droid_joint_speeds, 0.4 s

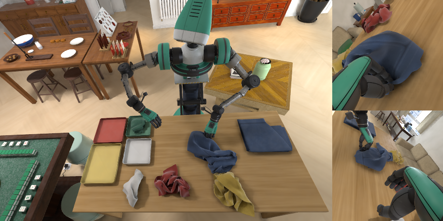R joints 27 78 -24 108 111 -56 -47, 457 -281 193, 9 15 -98, 49 85 17, 48, tips 15 15 124, 21 78 126, 4 79 125, -12 79 121, -28 80 110. L joints 45 46 -68 108 33 -51 35, 474 82 20, 3 -2 -100, -86 50 -4, 0, tips 15 -40 125, 20 -53 126, 5 -50 126, -13 -47 121, -28 -49 109. Torso joints 281. Base. Camera 1068 -118 1108, -61 -8 -79, -1 100 -9

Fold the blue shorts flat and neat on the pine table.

[0.00, 0.00, 0.00, 0.00, 0.00, 0.00, 0.00, 0.50, 0.000, 0.000, 0.000, 0.000, 0.000, 0.000, 0.000, 0.000, 0.000, 0.000, 0.000, 0.000, 0.000, 0.000, 0.000, 0.09, 0.04, 0.06, 0.12, 0.13, -0.15, -0.03, 1.00, 0.000, 0.000, 0.000, 0.000, 0.000, 0.000, 0.000, 0.000, 0.000, 0.000, 0.000, 0.000, 0.000, 0.000, 0.000, 0.000, 0.000, 0.000, 0.000]
